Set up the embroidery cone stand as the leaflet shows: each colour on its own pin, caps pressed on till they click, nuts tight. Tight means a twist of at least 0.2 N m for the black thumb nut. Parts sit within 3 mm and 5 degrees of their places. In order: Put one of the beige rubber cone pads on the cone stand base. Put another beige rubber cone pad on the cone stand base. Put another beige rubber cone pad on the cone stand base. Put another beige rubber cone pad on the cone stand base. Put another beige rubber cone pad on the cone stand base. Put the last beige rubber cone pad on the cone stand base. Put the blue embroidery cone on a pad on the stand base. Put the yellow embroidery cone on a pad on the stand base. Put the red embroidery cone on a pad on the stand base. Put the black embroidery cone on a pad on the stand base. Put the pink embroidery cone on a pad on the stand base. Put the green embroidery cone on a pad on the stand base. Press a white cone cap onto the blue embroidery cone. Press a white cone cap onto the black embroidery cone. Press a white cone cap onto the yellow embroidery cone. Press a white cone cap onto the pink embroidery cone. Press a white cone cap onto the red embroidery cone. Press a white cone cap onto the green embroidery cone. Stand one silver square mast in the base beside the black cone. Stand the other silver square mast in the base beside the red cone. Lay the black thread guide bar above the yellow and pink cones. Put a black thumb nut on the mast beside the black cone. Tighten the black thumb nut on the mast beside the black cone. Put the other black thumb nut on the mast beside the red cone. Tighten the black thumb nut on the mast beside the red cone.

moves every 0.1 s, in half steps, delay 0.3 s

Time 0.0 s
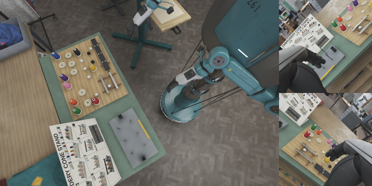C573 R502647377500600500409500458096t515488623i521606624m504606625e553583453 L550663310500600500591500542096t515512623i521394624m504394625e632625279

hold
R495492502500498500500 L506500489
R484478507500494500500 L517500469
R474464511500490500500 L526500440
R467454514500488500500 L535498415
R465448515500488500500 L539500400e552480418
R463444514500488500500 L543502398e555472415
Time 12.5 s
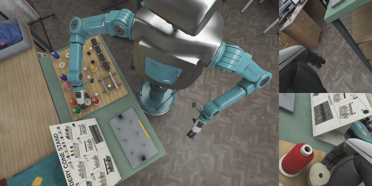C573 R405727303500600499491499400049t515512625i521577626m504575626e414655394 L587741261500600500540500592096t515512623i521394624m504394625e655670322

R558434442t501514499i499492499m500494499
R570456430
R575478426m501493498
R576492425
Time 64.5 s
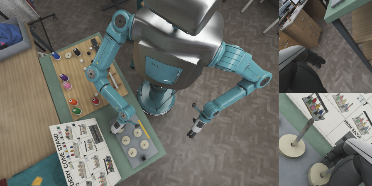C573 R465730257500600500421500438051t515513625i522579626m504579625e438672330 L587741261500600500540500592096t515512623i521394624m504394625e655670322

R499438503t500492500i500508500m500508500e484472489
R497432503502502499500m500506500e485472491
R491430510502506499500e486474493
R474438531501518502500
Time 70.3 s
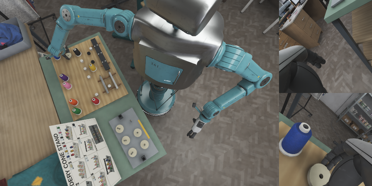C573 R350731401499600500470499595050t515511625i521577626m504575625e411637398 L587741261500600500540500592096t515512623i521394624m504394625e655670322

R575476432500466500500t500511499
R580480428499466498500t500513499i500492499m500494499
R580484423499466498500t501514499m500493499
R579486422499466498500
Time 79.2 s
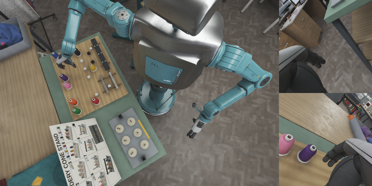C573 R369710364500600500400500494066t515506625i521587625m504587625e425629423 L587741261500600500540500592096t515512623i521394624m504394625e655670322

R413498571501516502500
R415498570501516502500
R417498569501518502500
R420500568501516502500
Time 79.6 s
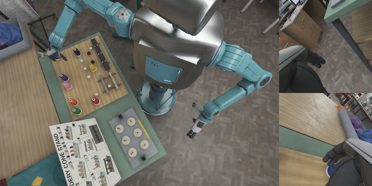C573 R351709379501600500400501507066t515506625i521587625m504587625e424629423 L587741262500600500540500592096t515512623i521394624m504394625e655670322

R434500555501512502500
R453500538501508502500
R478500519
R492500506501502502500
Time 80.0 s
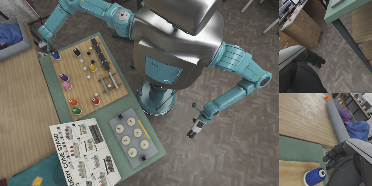C573 R334709394501600500402501519066t515506625i521587625m504587625e419629416 L587741261500600500540500592096t515512623i521394624m504394625e655670322

R498500501
hold
R501502497t500502500i500498500m500497500
R501514497t500504500i500496500m500496500
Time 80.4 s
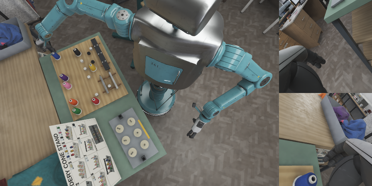C573 R329709397500600500402500521066t515506625i521587625m504587625e416630411 L587741261500600500540500592096t515512623i521394624m504394625e655670322

R501530497
R499544498t500503500m500499500
R499550498t500501500
R499544498t500502500i500498500m500499500
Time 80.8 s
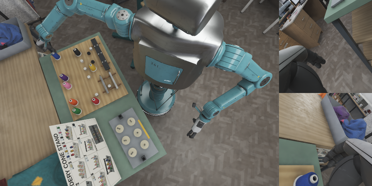C573 R329711397500600500402500521061t515508625i521585625m504584625e416630411 L587741261500600500540500592096t515512623i521394624m504394625e655670322

R500532500t500501500i499500500m501500500
R500516500i500501500
R500506500i500501500
hold
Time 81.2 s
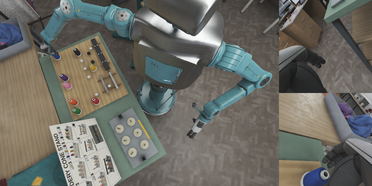C573 R329720397500600500402500521058t515510625i521583625m504583625e413632404 L587741261500600500540500592096t515512623i521394624m504394625e655670322

hold
Rt500502500i500497500m499497500
Rt500508500i500492500m499491500
Rt500511500i500488500m500488500
Rt500511500i500488500m500488500
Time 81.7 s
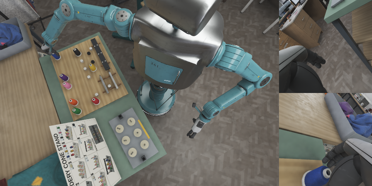C573 R329722397500600500402500521058t515511625i521584625m505584625e412633402 L587741261500600500540500592096t515512623i521394624m504394625e655670322

Rt500510500i500487500m500488500
Rt500510500i500494500m500494500
Rt499500500i500498500m500499500
Rt500505499i500497499m500498499
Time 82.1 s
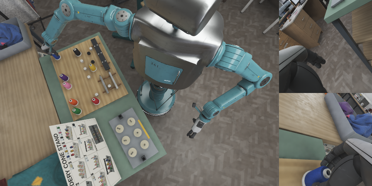C573 R329722397500600500402500521034t516521625i521571626m504571626e412633402 L587741261500600500540500592096t515512623i521394624m504394625e655670322

Rt500510497i500493498m500496498
Rt501514496i500491497m500495498
R500496500
R501480502t501515497i499491498m501493498
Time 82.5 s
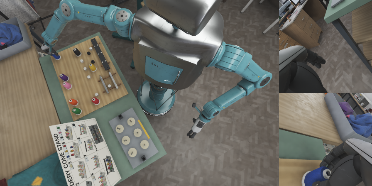C573 R329722397500600500402500521031t515522625i521568626m504569626e412633402 L587741261500600500540500592096t515512623i521394624m504394625e655670322

R504460500499498498500
R518442486499494498500
R533434466500488500500
R550448445500486500500
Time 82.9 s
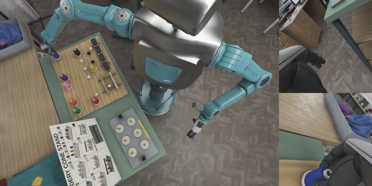C573 R329719397500600500402500521029t516523624i521567625m504568625e413632404 L587741261500600500540500592096t515512623i521394624m504394625e655670322

R565470428500488500500
R574486420500488500500
R576490419500488500500
R578490420499488498500
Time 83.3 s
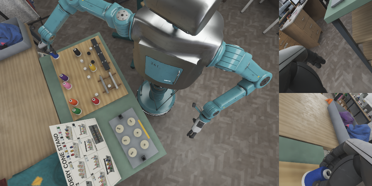C573 R337708388500600500401500513029t516523625i521567625m504568626e419628416 L587741262500600500540500592096t515512623i521394624m504394625e655670322

R580490419499488498500
R582490418499488498500
R581490416499488498500
R578490420499488498500e490508487
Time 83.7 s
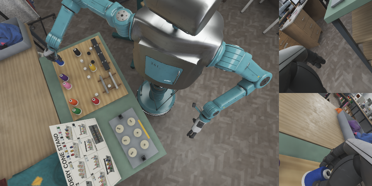C573 R353705371499600500400499505029t516523625i521567625m504568626e422626420 L587741261500600500540500592096t515512623i521394624m504394625e655670322

R576490423499488498500
R575490421499488498500
R577490421501488497500
R579490422502488499500
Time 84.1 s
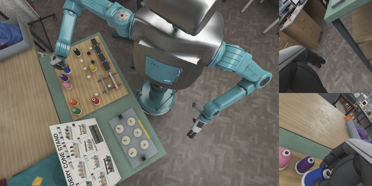C573 R370703354499600500400499496029t516523625i521567625m504568626e421627419 L587741261500600500540500592096t515512623i521394624m504394625e655670322

R581490421500488500500
R581490421499488498500
R578492420499488498500
R577492421500488500500
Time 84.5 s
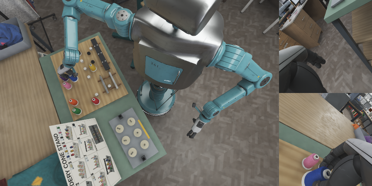C573 R386700337500600500401500488029t516523625i521567625m504568626e416628411 L587741261500600500540500592096t515512623i521394624m504394625e655670322

R577494421500488500500
R577492422500488500500
R579490422499488498500e485504400
R580490423501488497500
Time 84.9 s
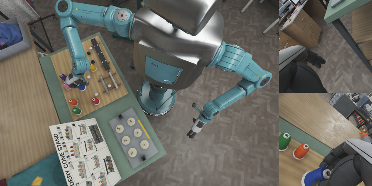C573 R403699320500600500402500479029t516523625i521567625m504568626e410630396 L587741261500600500540500592096t515512623i521394624m504394625e655670322

R577488421500488500500
R577492421500486500500
R577490421500488500500
R577488422500488500500
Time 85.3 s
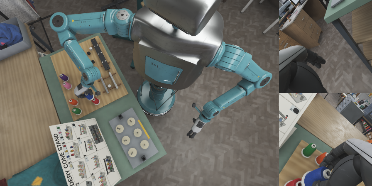C573 R420696304500600500404500471029t516523625i521567625m504568626e406632375 L587741261500600500540500592096t515512623i521394624m504394625e655670322

R579488422499488498500e535498395
R577488421499488498500
R576488419500488500500
R575490421500488500500
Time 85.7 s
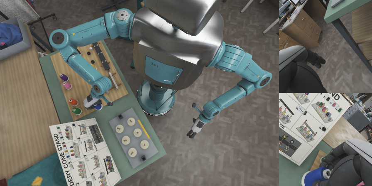C573 R434695289500600500407500463029t516523625i521567625m504568626e410634352 L587741261500600500540500592096t515512623i521394624m504394625e655670322

R576490423498488501500e554498419
R572494425498486501500e557496427
R565498430499488498500e554500439
R546514451499490498500
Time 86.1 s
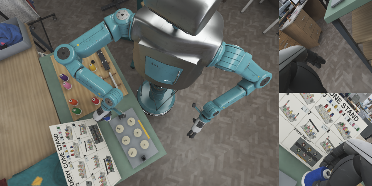C573 R452692270500600501411500454029t516523625i521567625m504568626e419634332 L587741261500600500540500592096t515512623i521394624m504394625e655670322

R524530474498492501500
R508526492498496501500
hold
hold
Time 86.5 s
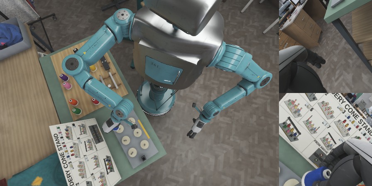C573 R464694257500600501415500447029t516523625i521567625m504568626e430634319 L587741261500600500540500592096t515512623i521394624m504394625e655670322

hold
R501510497
R503520497
R504526498
R502530499
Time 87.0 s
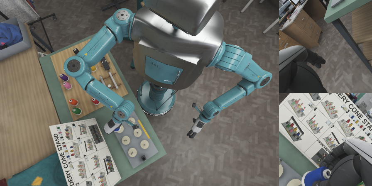C573 R464696257500600500416500446029t516523625i521567625m504568626e431636318 L587741261500600500540500592096t515512623i521394624m504394625e655670322

R500544500t502515497m500494498
R500558500e508526499
R500566500e510528498
R500562500
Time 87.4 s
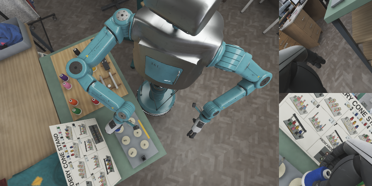C573 R465701256500600500416500446029t516523625i521567625m504568626e432639318 L587741261500600500540500592096t515512623i521394624m504394625e655670322

R500550500
R500534500
R500516500
R500504500
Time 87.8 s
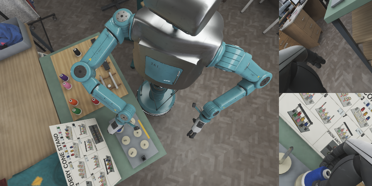C573 R465714256500600500416500447029t516523625i521567626m504568626e434645317 L587741261500600500540500592096t515512623i521394624m504394625e655670322

hold
hold
R500500500500498500500t500507498i500495499m500497499
R501500502500496500500t500499500i500499500m500499500
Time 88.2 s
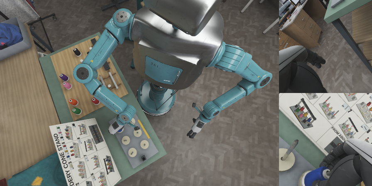C573 R465719256500600500416500446029t516523625i521567626m504568626e435648318 L587741261500600500540500592096t515512623i521394624m504394625e655670322

R501498502500494500500i500501500m500501500
R500496500500494500500t500499500i500502500m500502500
R500480500t500499500i500503500m500503500
R499464503500498500500t500498500i500503500m500503500
R496452511500496500500t500493500i500509500m500508500
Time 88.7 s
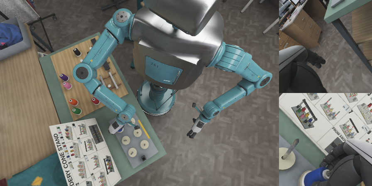C573 R465718257500600500417500444032t516521625i521568626m504568626e434648318 L587741261500600500540500592096t515512623i521394624m504394625e655670322

R488452523500492500500t499489500i500513500m500513500e470466517
R476470550500480500500i500512500e448468545
R462490578502468499500e427478578
R453502593502462499500t500498500e421482600
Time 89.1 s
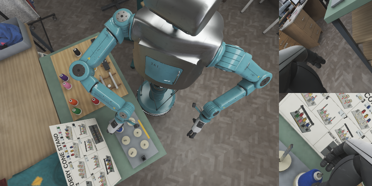C573 R464711258500600500419500441042t516517625i521574626m504575626e432644319 L587741261500600500540500592096t515512623i521394624m504394625e655670322

R449504592500462500500e428482610
R451504592500462500500e437482621
R453502593502462499500e448478630
R451498593502460499500
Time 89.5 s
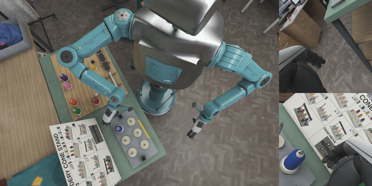C573 R456708274500600499435500424059t515510625i521584626m504583626e419639333 L587741262500600500540500592096t515512623i521394624m504394625e655670322

R451496593502460499500
R451498593500462500500
R454502594500462500500
R454504594502462499500
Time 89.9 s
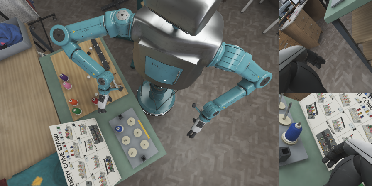C573 R446708294500600500459500409059t515510625i521584626m504584626e408635361 L587741261500600500540500592096t515512623i521394624m504394625e655670322

R452504591502462499500
R454502585500462500500
R457500582500464500500
R460500579500466500500
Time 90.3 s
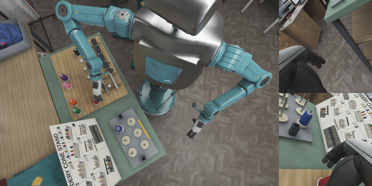C573 R436708314500600500486500401059t515510625i521584626m504584626e409632395 L587741262500600500540500592096t515512623i521394624m504394625e655670322

R462502573501470502500
R463502571501472502500
R461500570502470499500
R461498570500470500500
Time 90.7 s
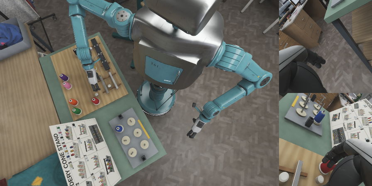C573 R428709331500600500511500401059t515510625i521584626m504584626e420627417 L587741262500600500540500592096t515512623i521394624m504394625e655670322

R460498572500468500500
R458500584500464500500
R458500588500460500500
R456500589500460500500
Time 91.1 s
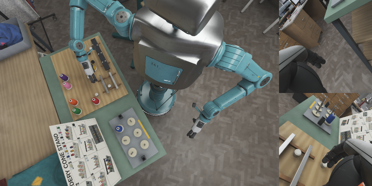C573 R419708346500600500531500405059t515510625i521584626m504584626e426622425 L587741261500600500540500592096t515512623i521394624m504394625e655670322

R459500577502464499500
R469500559502474499500
R481500537502484499500
R490500517503492501500
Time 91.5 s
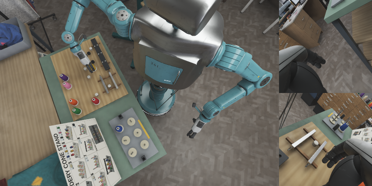C573 R410708364500600499556499417059t515510625i521584626m504584626e432626431 L587741261500600500540500592096t515512623i521394624m504394625e655670322

hold
hold
R500500500500500500500
R500500500
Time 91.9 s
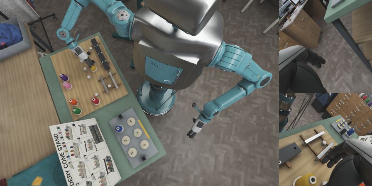C573 R407708371500600499564499423059t515510625i521584626m504584626e432626431 L587741262500600500540500592096t515512623i521394624m504394625e655670322

hold
R500508500
R500522500
R500538500
R502552499
R502554499
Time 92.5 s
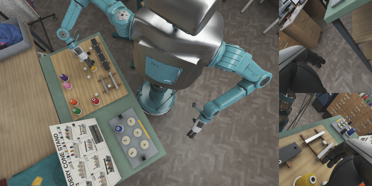C573 R407709371500600500564500423059t515510625i521584626m504584626e432626431 L587741261500600500540500592096t515512623i521394624m504394625e655670322

R500542500
R500526500
R500512500
hold
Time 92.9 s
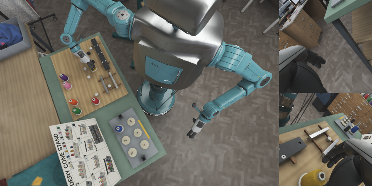C573 R407718371500600500564500423059t515510625i521584626m504584626e429629428 L587741261500600500540500592096t515512623i521394624m504394625e655670322

hold
Rt500501500i500499500m500497500
Rt500507500i500493500m500492500
Rt500511500i500489500m500488500
Rt500511500i500489500m500487500
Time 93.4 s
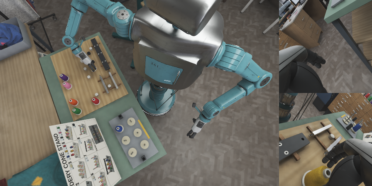C573 R407722371500600500564500423059t515510625i521584626m504584626e428630426 L587741261500600500540500592096t515512623i521394624m504394625e655670322

Rt500511499i500487499m500487499
Rt500511499i500493499m500494499
Rt499503500i500494500m500499500
Rt500501499i500499500m500498499
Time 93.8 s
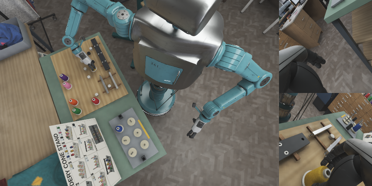C573 R407722371500600500564500423036t516520625i521573626m504570626e428630426 L587741261500600500540500592096t515512623i521394624m504394625e655670322

Rt500506499i499495499m500495499
Rt501512497i499493498m501494498
R500498500t501514497i499493498
R501484497t501515497i500492498m501494498
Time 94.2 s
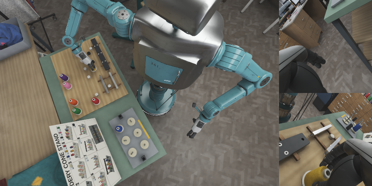C573 R407722371500600500564500423032t515521625i521568626m504568626e428630426 L587741261500600500540500592096t515512623i521394624m504394625e655670322

R502468495m500493498
R517462469
R533466435
R543472414
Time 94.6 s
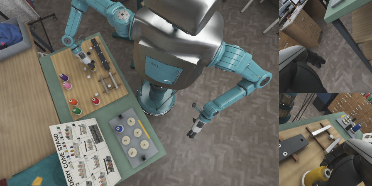C573 R407720371500600500564500423030t516523624i521567625m504567626e428630427 L587741261500600500540500592096t515512623i521394624m504394625e655670322

R549476407
R552480403
R552482405
R550482406
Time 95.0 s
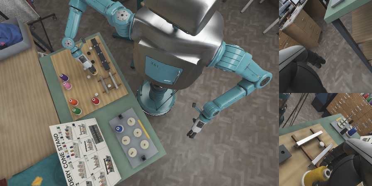C573 R414713357500600500564500423029t516522624i521567625m504567626e427627426 L587741261500600500540500592096t515512623i521394624m504394625e655670322

R549484407
R548484405
R550482404
R552482403
